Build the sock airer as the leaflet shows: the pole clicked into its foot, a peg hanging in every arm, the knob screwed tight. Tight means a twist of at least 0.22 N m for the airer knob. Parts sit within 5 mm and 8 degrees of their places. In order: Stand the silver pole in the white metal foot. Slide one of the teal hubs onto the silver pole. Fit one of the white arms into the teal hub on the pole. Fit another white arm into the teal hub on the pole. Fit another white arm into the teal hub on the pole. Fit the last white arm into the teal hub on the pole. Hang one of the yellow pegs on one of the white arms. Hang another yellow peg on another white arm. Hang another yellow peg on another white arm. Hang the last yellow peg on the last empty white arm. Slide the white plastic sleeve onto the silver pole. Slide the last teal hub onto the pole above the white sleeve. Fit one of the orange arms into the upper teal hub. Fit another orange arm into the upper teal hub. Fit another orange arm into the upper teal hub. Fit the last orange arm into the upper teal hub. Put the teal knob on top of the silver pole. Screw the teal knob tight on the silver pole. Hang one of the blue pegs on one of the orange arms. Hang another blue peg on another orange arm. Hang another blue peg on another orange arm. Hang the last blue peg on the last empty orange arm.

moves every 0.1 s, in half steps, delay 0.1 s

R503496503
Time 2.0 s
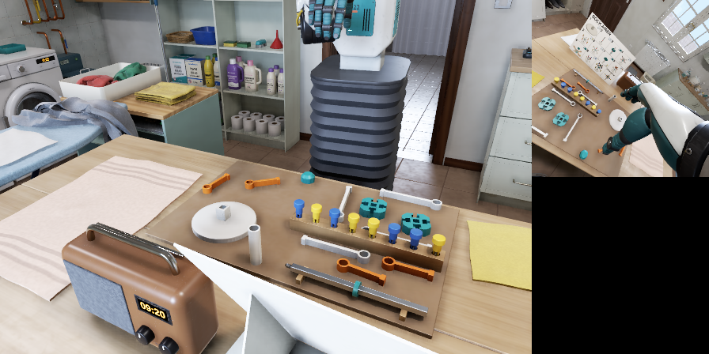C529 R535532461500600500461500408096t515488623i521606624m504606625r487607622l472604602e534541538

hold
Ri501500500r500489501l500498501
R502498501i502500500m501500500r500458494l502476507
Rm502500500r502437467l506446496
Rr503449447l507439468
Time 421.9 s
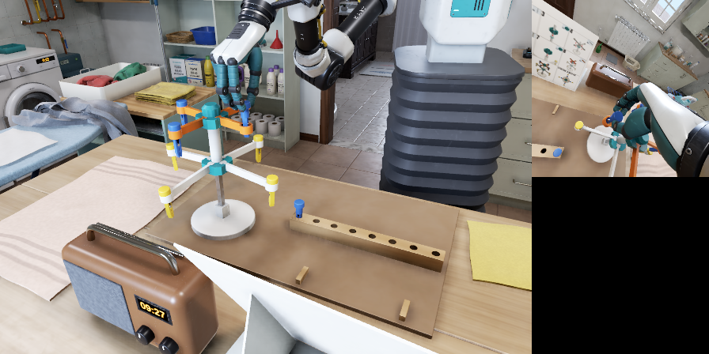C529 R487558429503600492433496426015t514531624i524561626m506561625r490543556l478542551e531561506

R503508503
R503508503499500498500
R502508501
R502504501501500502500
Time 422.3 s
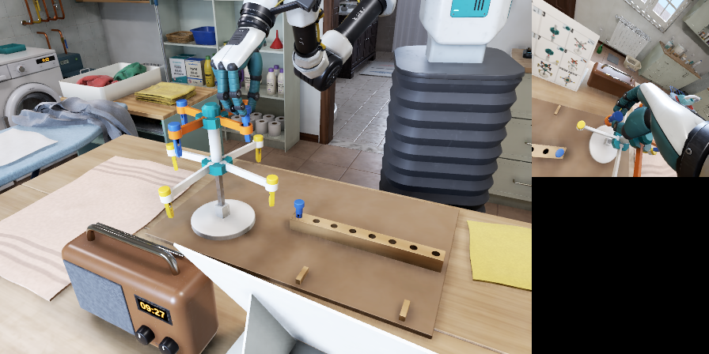C529 R487560429505599491433497426015t514531624i524561626m506561625r490543556l478542551e531562508

R504500501503500505500
R504500501505500506500
R504502501506500508500
R506504500508500509500
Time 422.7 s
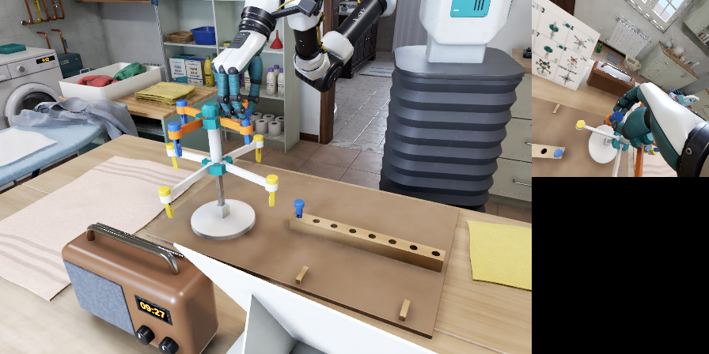C529 R486562429502600493433496426015t514531624i524561626m506561625r490543556l478542551e533563506

R508506500508500509500
R506506500505500506500
R504508501
R502506501
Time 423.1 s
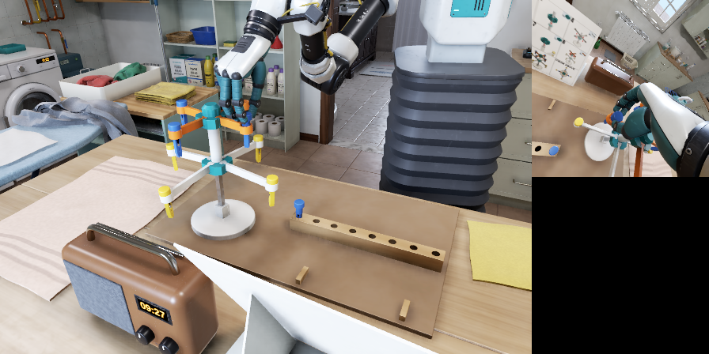C529 R487563429497600498433496426015t514531624i524561626m506561625r490543556l478542551e535564504

R501502502
R504498501
hold
hold
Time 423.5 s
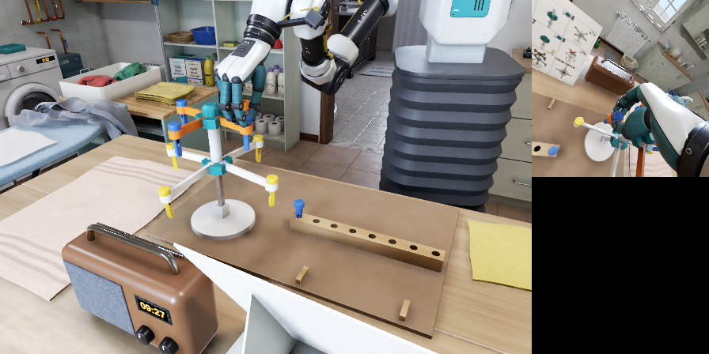C529 R487565429497600498433496426015t514531624i524561626m506561625r490543556l478542551e535565505

Rt501511497i499494498m500496498
Rt500504499i500497499m500498499
R501496502t500499500i500501500m500501500
Rt500497500i500503500m500503500
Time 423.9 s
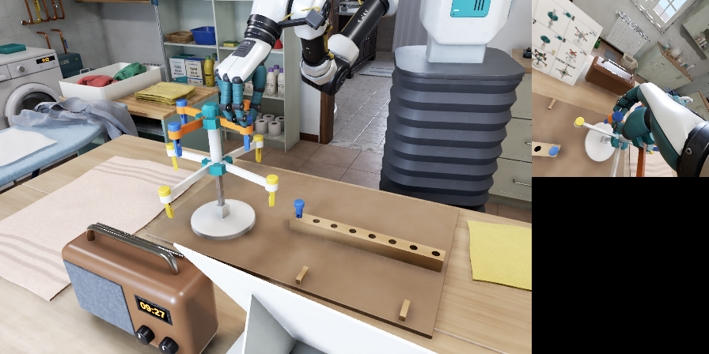C529 R487565429497600498433496426016t514530625i524561626m506561625r490543556l478542551e535565505

Rt500496500i500505500m500505500
Rt501489500i500513500m500512500r500500503l501498502
Rt501492500i500510500m500510500r500499503l500499503
Rt501495500m500506500r500498507l501498506
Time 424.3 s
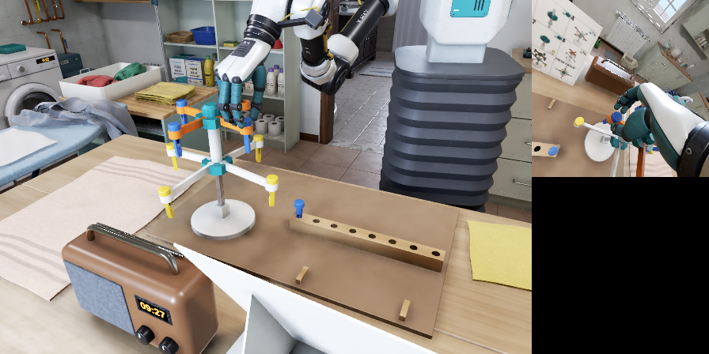C529 R487565429497600498433496426036t515521625i524572626m506572625r490542558l478541553e535565505

Ri500501500m501501500r500499504l500499503
hold
Rr500500502l501499503
Rt500501500
Rr500500502
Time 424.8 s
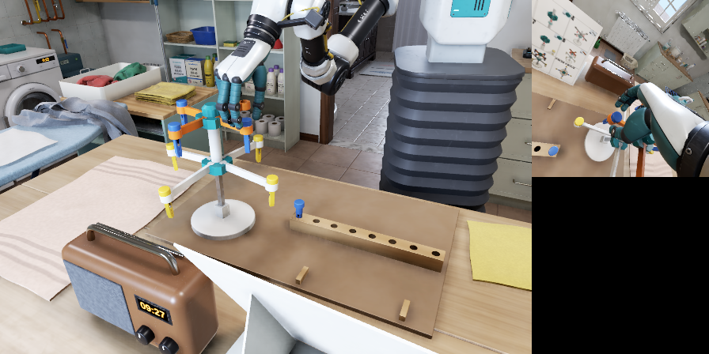C529 R487565429497600498433496426038t515520625i524573626m507573625r490541563l479539557e535565505

Rr500500502l500500502
Rl500500501
hold
R503488503499500502500r500499501
R503468505
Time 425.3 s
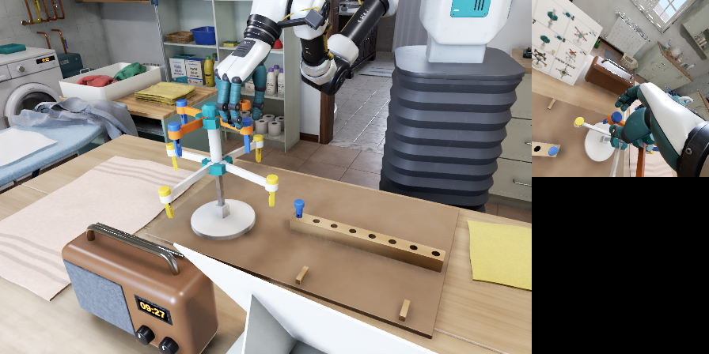C529 R487564429497600498433496426037t515521625i524573626m507573625r490541566l479539560e535565505

R505450504
R516442496
R536456486502496501500
R563488471502492501500
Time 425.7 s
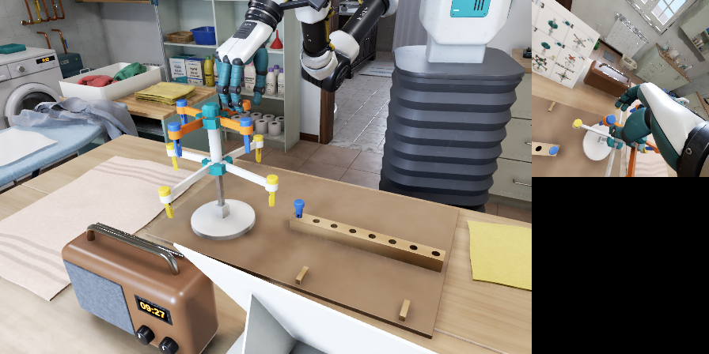C529 R489555428496600498434496425037t515521625i524573626m507573625r490540566l479539560e536561499

R586522457502488499500
R604548448502486499500
R606560447502484499500
R600564453502486499500
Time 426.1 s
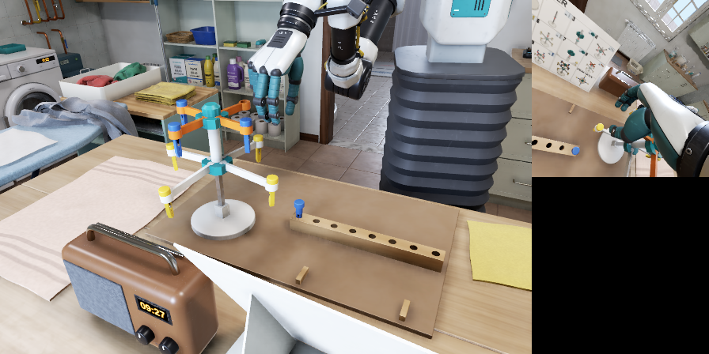C529 R509564418497600499441498419037t515521625i524573626m507573625r490540566l479539560e552567492

R582554464500488500500
R562540475500492500500
R542526486
R521510494
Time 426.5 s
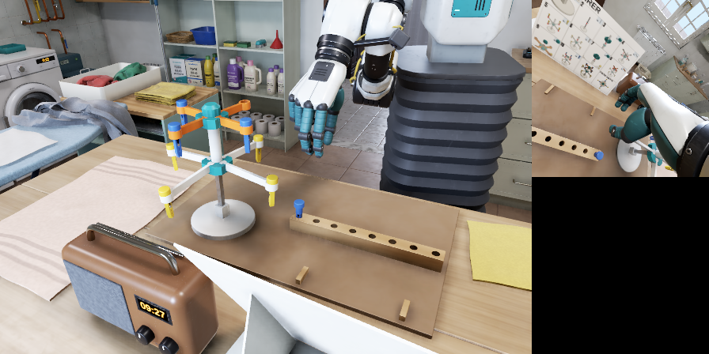C529 R522573412498600500446498416037t515521625i524573626m507573625r490540566l479539560e564571490

hold
hold
hold
B498504492
B493512476
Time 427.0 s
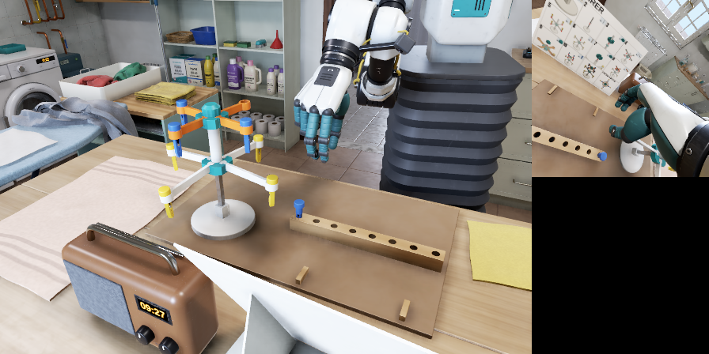C529 R522574411498600500446498416037t515521625i524573626m507573625r490540566l479539560e565571491

B488522458
B485529445
B483531440
B484530443
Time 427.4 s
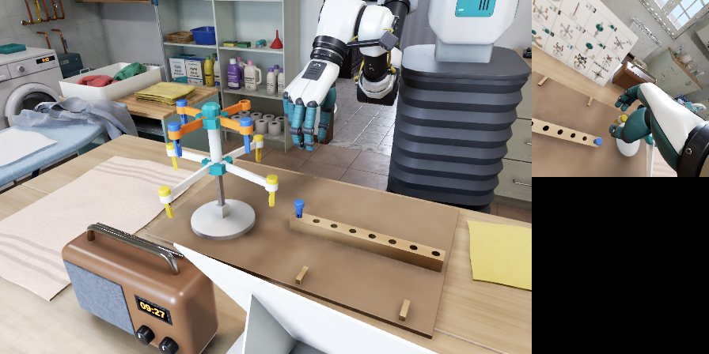C529 R518573429498600500436498424037t515521625i524573626m507573625r490540566l479539560e572571503

B487525453
B492515470
hold
hold
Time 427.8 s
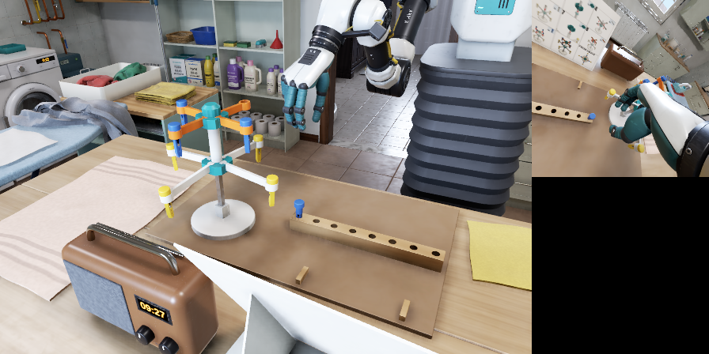C529 R517573445497600500427498432037t515521625i524573626m507573625r490540566l479539560e576571511

hold
hold
hold
hold
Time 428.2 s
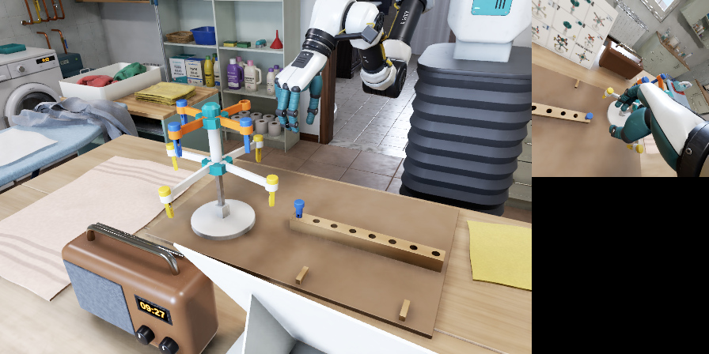C529 R514574444498600500427499432037t515521625i524573626m507573625r490540566l479539560e576571511

hold
hold
hold
hold
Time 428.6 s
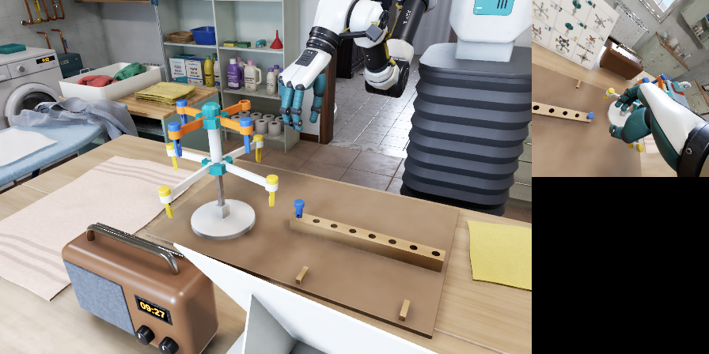C529 R516574444498600500427498431037t515521625i524573626m507573625r490540566l479539560e576571511

R499516496500496500500
R498542487500488500500
R496576478501476498500
R494596473501468498500
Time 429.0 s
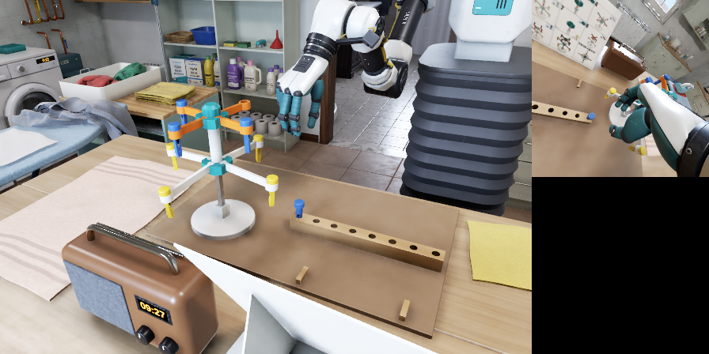C529 R514580443498600500431499427037t515521625i524573626m507573625r490540566l479539560e575573513

R494604473499466498500
R495598475498468499500
R498578480498476499500
R500550485498486499500
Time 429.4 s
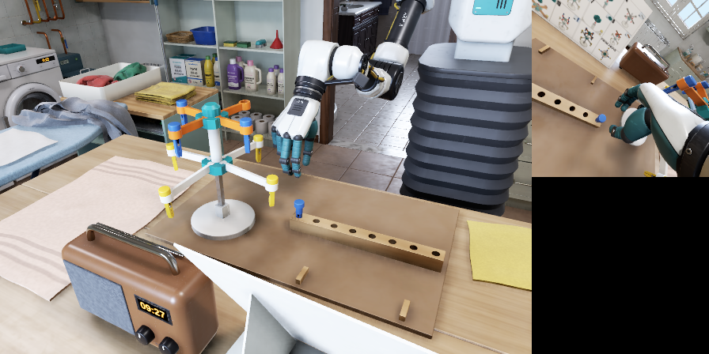C529 R513601437500600500449500414037t515521625i524573626m507573625r490540566l479539560e574574516

R500522492
hold
R502496501499500502500
hold
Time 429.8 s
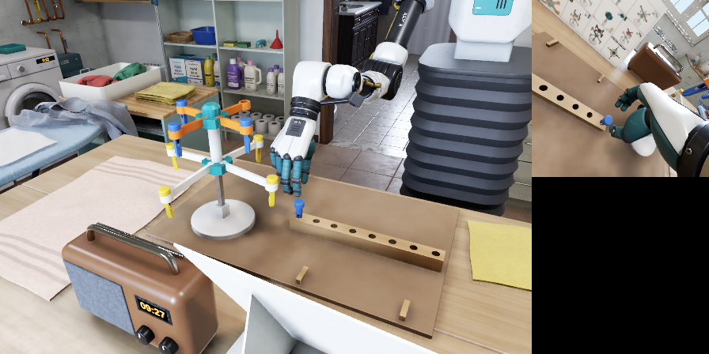C529 R512606436500600500453500412037t515521625i524573626m507573625r490540566l479539560e574574516

hold
R504510501
R506526502
R506538502
R504536501
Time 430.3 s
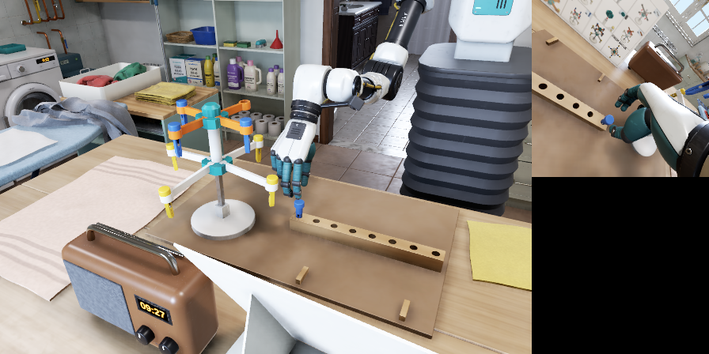C529 R513610436500600500453500412037t515521625i524573626m507573625r490540566l479539560e575575517

R504530501
R501524502
R502512501
hold
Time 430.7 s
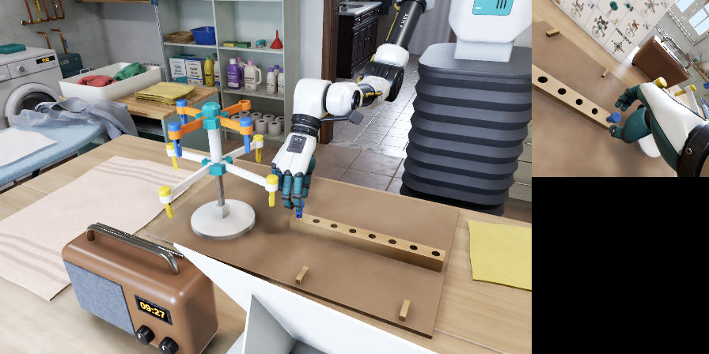C529 R512616436500600500453500412037t515521625i524573626m507573625r490540566l479539560e575576517

hold
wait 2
Rt500506500i500494500m500495500
hold
Ri500493500m500495500
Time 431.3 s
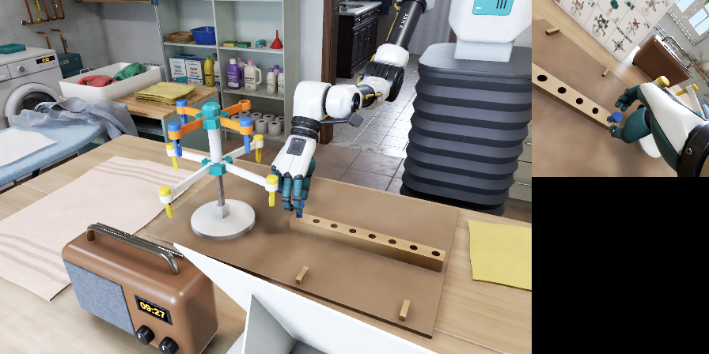C529 R513616436500600500453500412032t515524625i524570626m507570625r490540566l479539560e575576517

Rt500505500i500493500m500495500
Rt500505500i500493500m500495500
Rt500505500i500493500m500495500
Rt500505500i500493500m500495500
